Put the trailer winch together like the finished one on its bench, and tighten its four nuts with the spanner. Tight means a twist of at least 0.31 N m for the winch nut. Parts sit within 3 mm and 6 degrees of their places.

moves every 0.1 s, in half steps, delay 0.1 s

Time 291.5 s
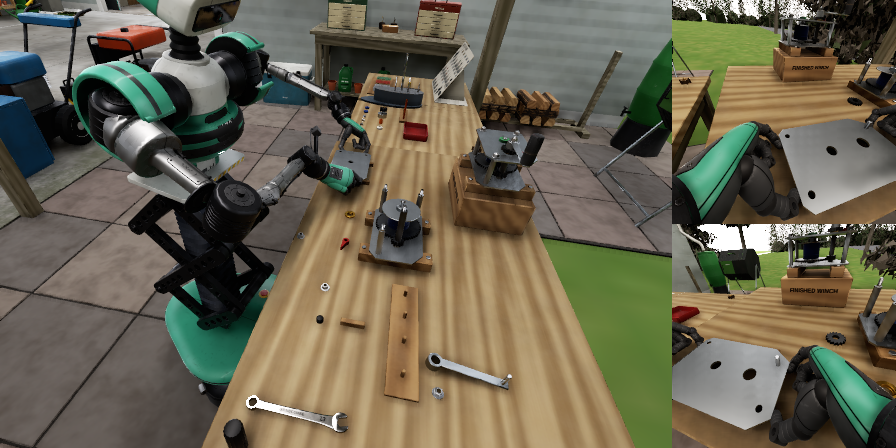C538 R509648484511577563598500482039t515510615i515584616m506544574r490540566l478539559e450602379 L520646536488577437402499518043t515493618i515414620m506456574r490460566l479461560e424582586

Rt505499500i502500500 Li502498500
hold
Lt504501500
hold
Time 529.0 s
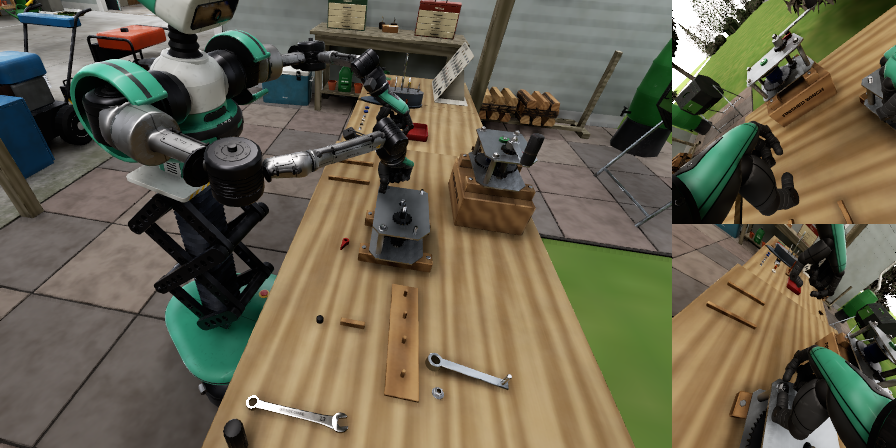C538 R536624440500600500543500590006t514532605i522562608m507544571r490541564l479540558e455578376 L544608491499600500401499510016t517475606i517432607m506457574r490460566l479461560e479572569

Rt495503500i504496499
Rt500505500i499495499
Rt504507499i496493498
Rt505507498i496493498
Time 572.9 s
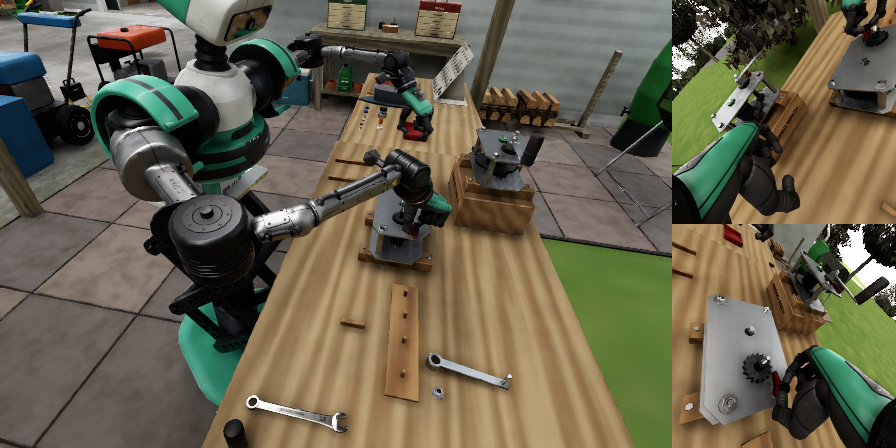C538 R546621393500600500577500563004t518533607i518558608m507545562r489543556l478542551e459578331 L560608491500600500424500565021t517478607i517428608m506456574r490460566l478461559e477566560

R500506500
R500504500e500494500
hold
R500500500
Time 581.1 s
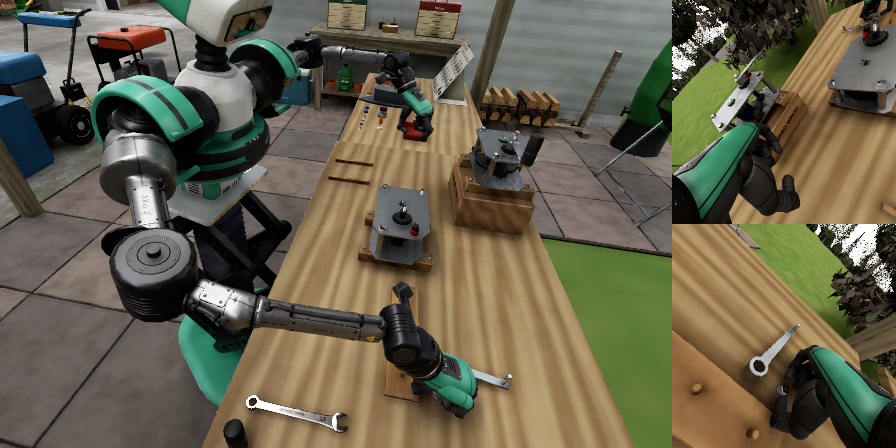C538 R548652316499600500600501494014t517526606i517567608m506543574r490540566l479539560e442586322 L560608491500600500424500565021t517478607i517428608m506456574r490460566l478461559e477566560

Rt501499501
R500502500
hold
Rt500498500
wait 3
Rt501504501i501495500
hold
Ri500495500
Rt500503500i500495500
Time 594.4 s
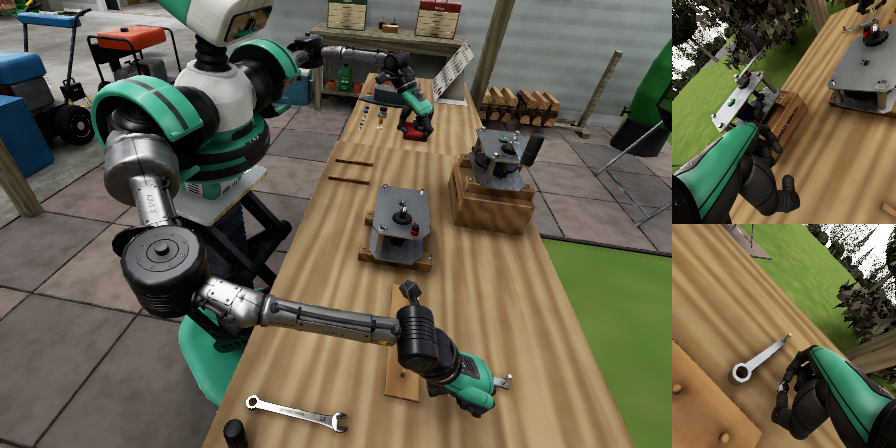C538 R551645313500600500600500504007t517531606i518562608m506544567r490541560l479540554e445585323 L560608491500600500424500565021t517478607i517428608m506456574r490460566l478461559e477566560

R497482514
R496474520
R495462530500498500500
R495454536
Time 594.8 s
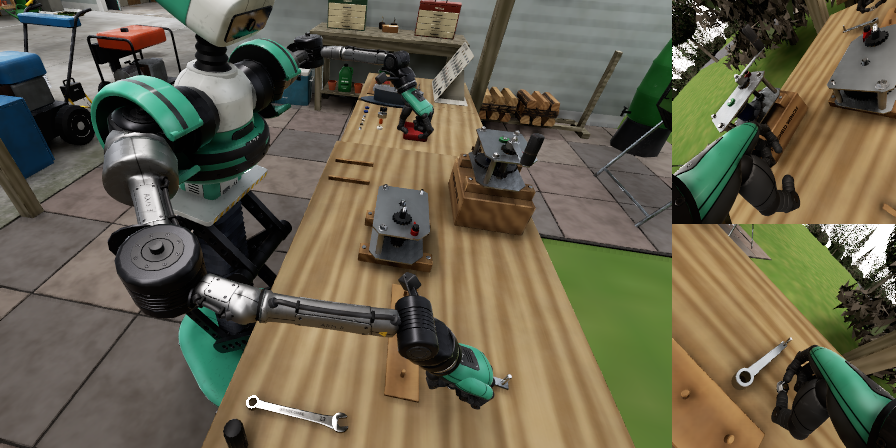C538 R551641317500600500600500504007t517531606i518562608m506544567r490541560l479540554e443583322 L560608491500600500424500565021t517478607i517428608m506456574r490460566l478461559e477566560

R495448540500496500500
R495448540e493474493
R494448542m500500501
R494450542500498502500t500502499
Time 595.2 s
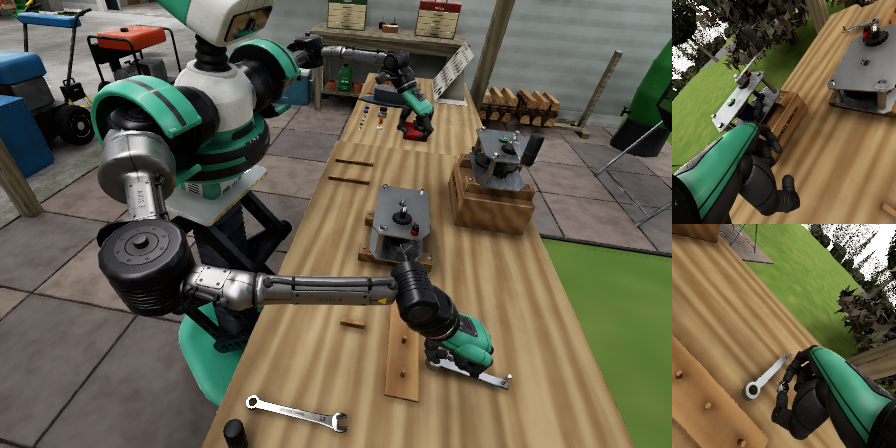C538 R550632324500600500600500506007t517531606i518562608m506544567r490541560l479540554e442580321 L560608491500600500424500565021t517478607i517428608m506456574r490460566l478461559e477566560

R496456546t500501499
R499460549502496500500t500502499m500500499r500500499
R502468555t500501499
R504472558500496500500
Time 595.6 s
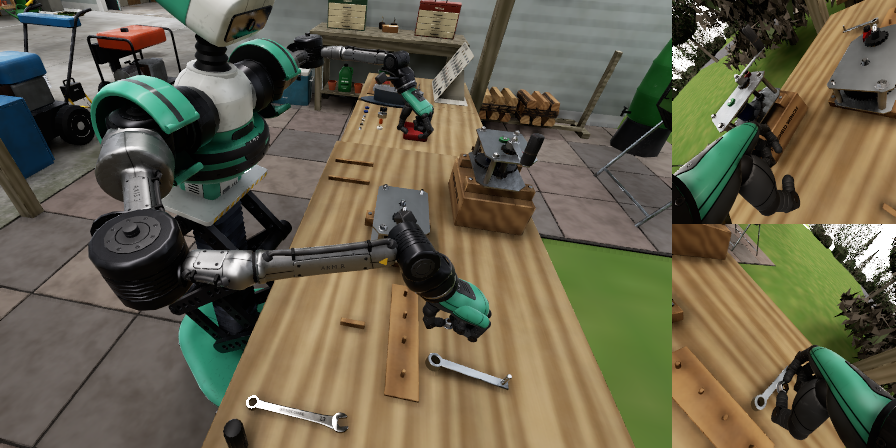C538 R549623333500600500600500507007t517531606i518562608m506544568r490541560l479540554e441577320 L560608491500600500424500565021t517478607i517428608m506456574r490460566l478461559e477566560

R505478562m500500501r500500501
R505482562500496500500l500500501
R506484566
R506484564502496500500
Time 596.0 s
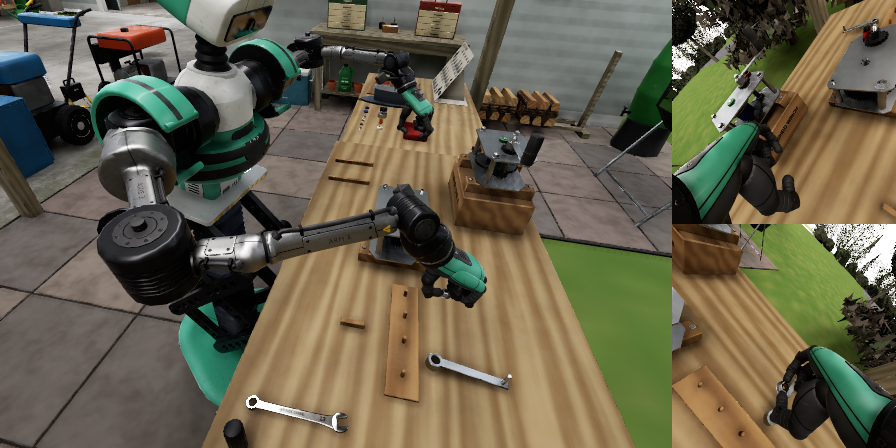C538 R550619345500600500600500510007t518531607i518562608m506544568r490541560l479540554e444576321 L560608491500600501424500565021t517478607i517428608m506456574r490460566l478461559e477566560

R506486564e524488513
R505486564500496500500
R506484564
R505484564500496500500
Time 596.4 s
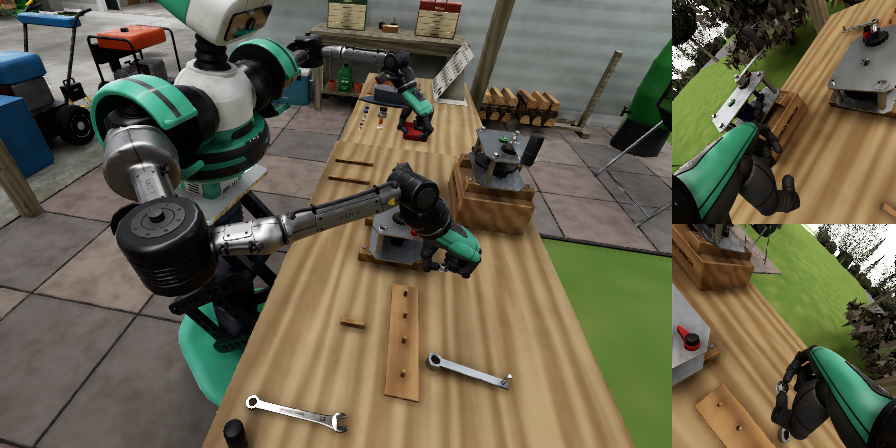C538 R551615359500600500599500512007t518531607i518562608m506544568r490541561l479540555e449574324 L560608491500600500424500565021t517478607i517428608m506456574r490460566l478461559e477566560

R507482562
R507484562500498500500
R506486564500498500500
R506488566500496500500
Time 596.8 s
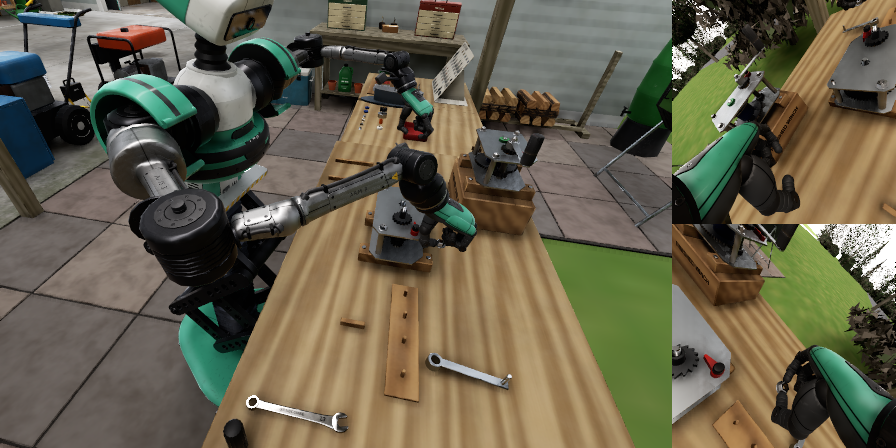C538 R552612372500600500599500514007t518531607i518562608m506544568r490541561l479540555e454573327 L560608491500600501424499565021t517478607i517428608m506456574r490460566l478461559e477566560

R506488566500496500500e532488524
R506492564500496500500
R506494564500496500500
R506498566500496500500
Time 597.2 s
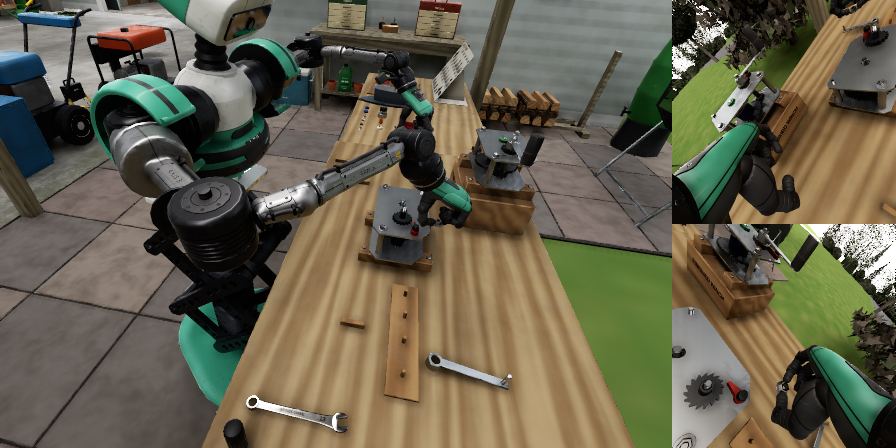C538 R554610385500600500599500517007t518531607i518562608m506544568r490541561l479540555e461571332 L560608491500600501424500565021t517478607i517428608m506456574r490460566l478461559e477566560

R506500566500496500500
R504502566500496500500
R504502566500496500500
R506500566500496498500e528492534
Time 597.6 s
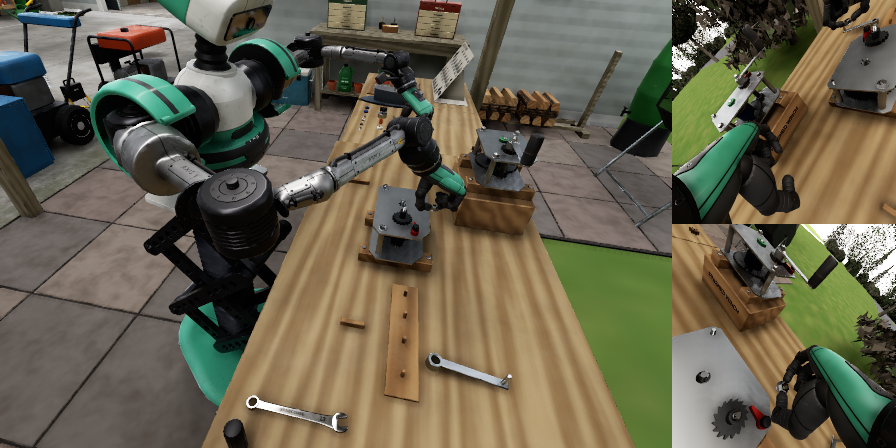C538 R555610399499600500598501519007t518531607i518562608m506544568r490541561l479540555e467571338 L560608491500600501424500565021t517478607i517428608m506456574r490460566l478461559e477566560

R506502564500496498500
R506502564500496500500
R506506564500496500500
R506506564500496500500
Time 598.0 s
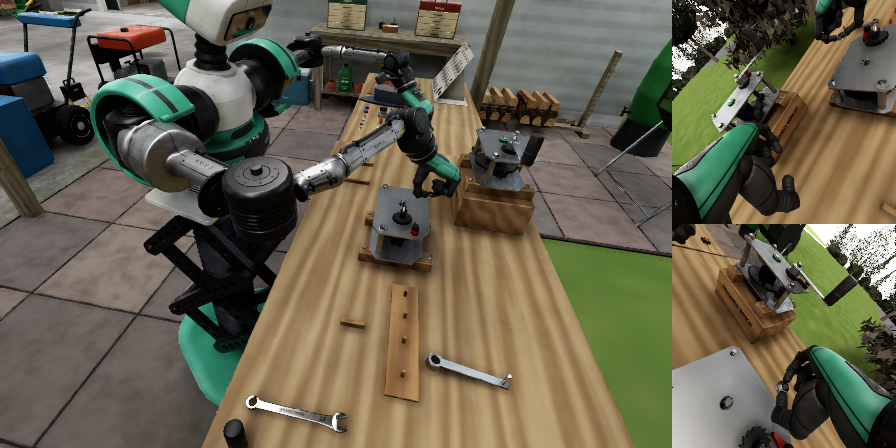C538 R556611412500600500598500522007t518531607i518562608m506544568r490541561l479540555e473570346 L560608491500600501424500565021t517478607i517428608m506456574r490460566l478461559e477566560

R507510562
R507514562500498500500
R508522558
R507526552e517504538
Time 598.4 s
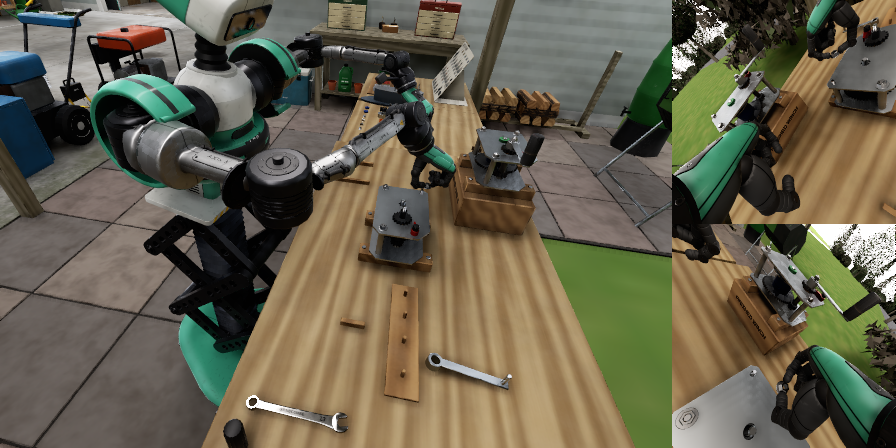C538 R558613425499600500597501524007t518531607i518562608m506544568r490541561l479540555e478571355 L560608491500600501424499565021t517478607i517428608m506456574r490460566l478461559e477566560

R505526542
R504520531
R503516517
R501512506
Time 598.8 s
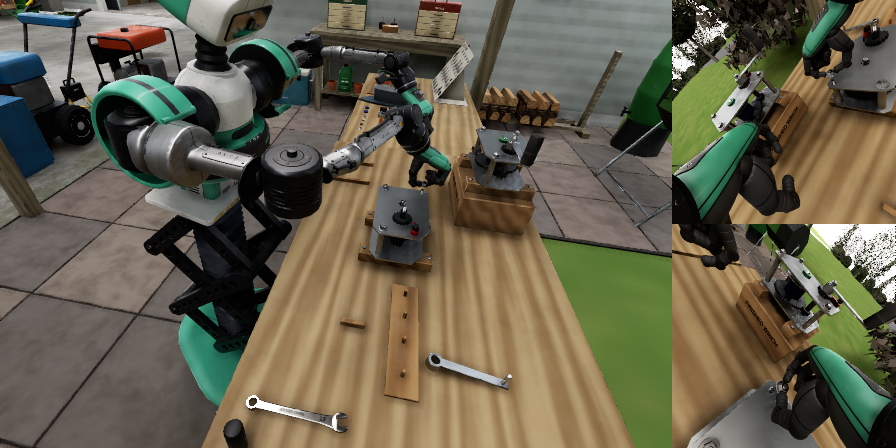C538 R559618434499600500597501524007t518531607i518562608m506544568r490541561l479540555e482573362 L560608491500600500424500565021t517478607i517428608m506456574r490460566l478461559e477566560

R500508500
hold
hold
hold
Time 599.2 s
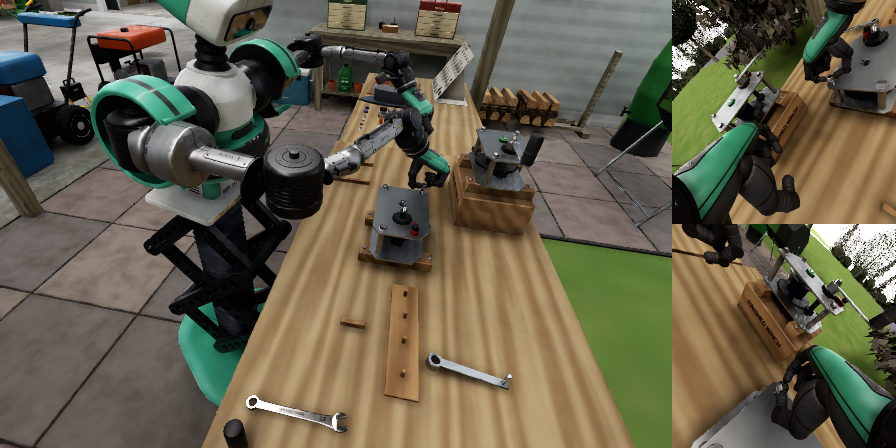C538 R559620435499600500597501524007t518531607i518562608m506544568r490541561l479540555e482574363 L560608491500600500424500565021t517478607i517428608m506456574r490460566l478461559e477566560

R498498498
R496498497
R497500495
R498502498
R500504500
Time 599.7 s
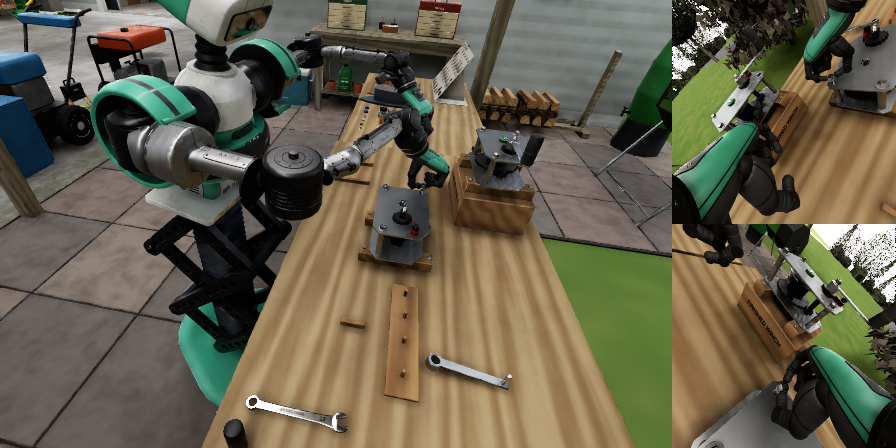C538 R559620435500600500597500524007t518531607i518562608m506544568r490541561l479540555e482574362 L560608491500600500424500565021t517478607i517428608m506456574r490460566l478461559e477566560

R500506502
R500506500
R498506500
R498504500
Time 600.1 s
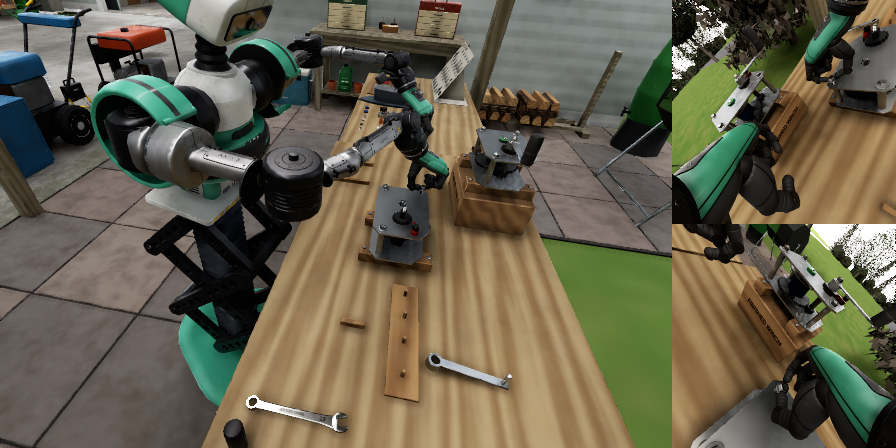C538 R559621435499600500597501524007t518531607i518562608m506544568r490541561l479540555e482574362 L560608491500600500424500565021t517478607i517428608m506456574r490460566l478461559e477566560

R500506500
R500506500
R500506500
R500506500
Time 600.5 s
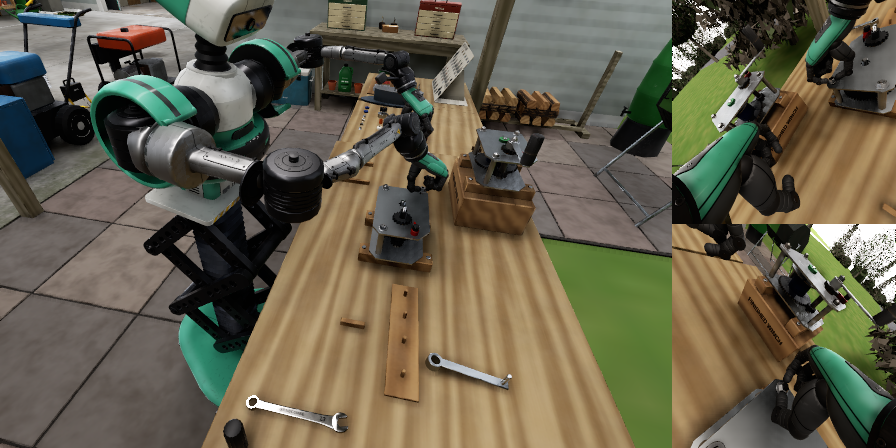C538 R559622435500600500597500524007t518531607i518562608m506544568r490541561l479540555e482575362 L560608491500600500424500565021t517478607i517428608m506456574r490460566l478461559e477566560

R500506500
R498504500
R500500500
hold
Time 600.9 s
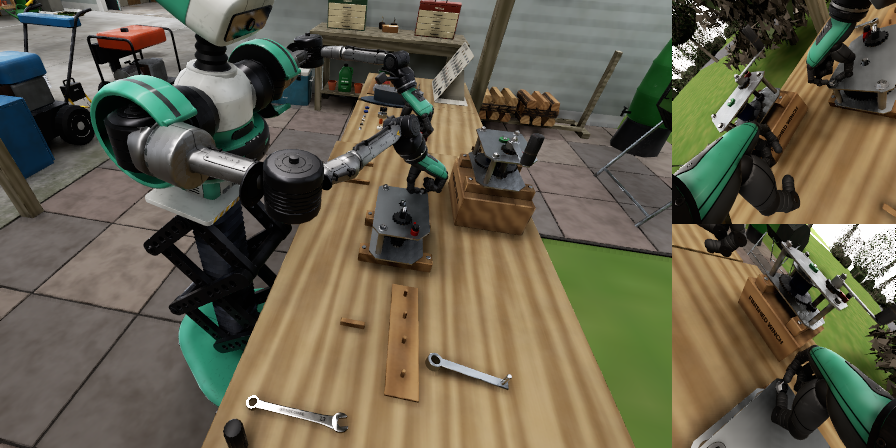C538 R559623434500600500597501524006t518531607i518561607m506544568r490541561l479540555e481575362 L560608491500600500424500565021t517478607i517428608m506456574r490460566l478461559e477566560

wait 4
Rt501505498i501495498
Rt500501499i500500499m500500502r500500501l500500501
Rt500498500i500505500m500500503r500500502l500500502
Rt499497500i502505500m500500503r500500503l500500503
Rt494498500i506503500m500500503r500500503
R498498500t490501500i509498500
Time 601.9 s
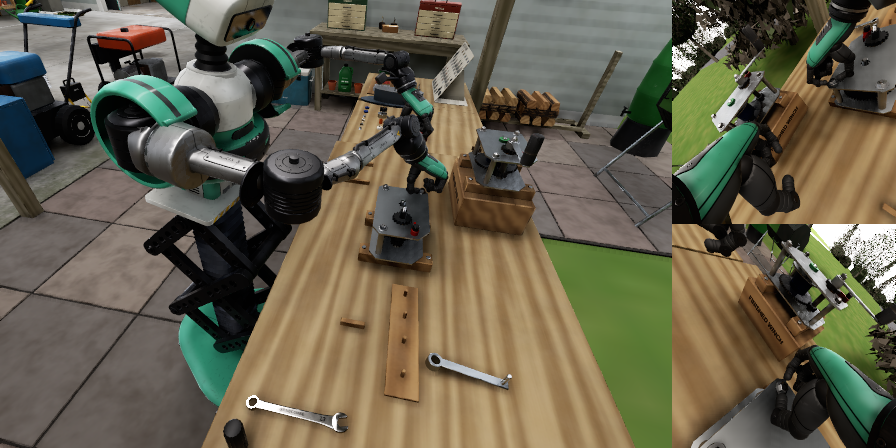C538 R559624435500600500597501524011t516529606i521566607m506544572r490541564l479540558e481576362 L560608491500600500424500565021t517478607i517428608m506456574r490460566l478461559e477566560

R498498500t489503500i510496500m500500502r500500502l500500501
Rt493504500i505495500l500500501
Rt499505500i501494500m500501501l500500501
Rt504506499i497493499m500501501r500500501l501500501
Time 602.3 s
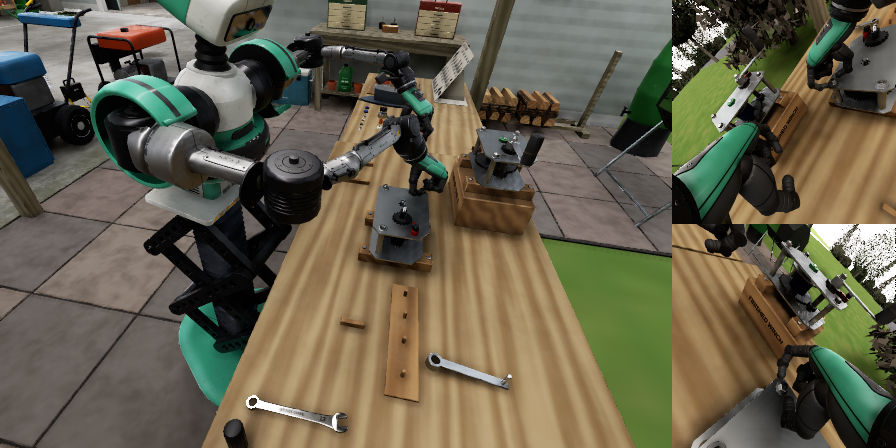C538 R559623434500600500597500524004t505533607i530560607m506544574r490541566l479540559e481575362 L560608491500600500424500565021t517478607i517428608m506456574r490460566l478461559e477566560

Rt505507499i496493498
Rt504504499i496495498m500500501r500500501l500500501
Rt505503499i496496498
Rt506502498i495496497
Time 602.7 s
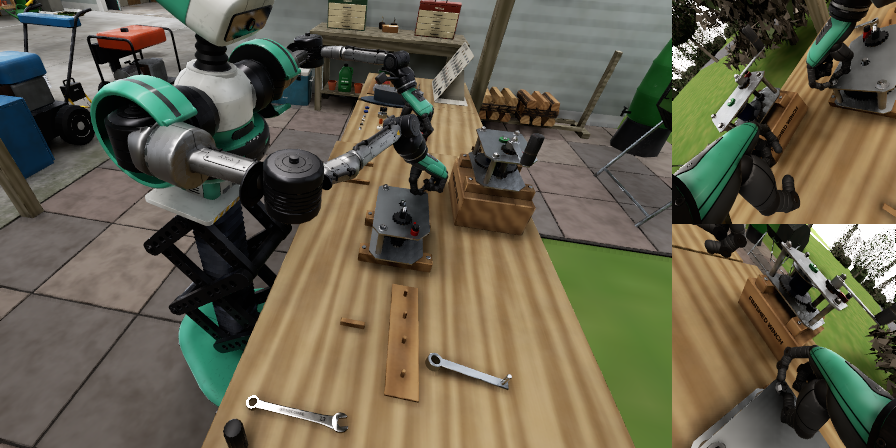C538 R559623435500600500597500524001t507535607i528559608m506544575r490541567l479540560e481575362 L560608491500600500424500565021t517478607i517428608m506456574r490460566l478461559e477566560

Rt507502498i495496497
Rt507503498i495496497r500500501
Rt506502498i495496497m500500501
Rt506503498i495496497
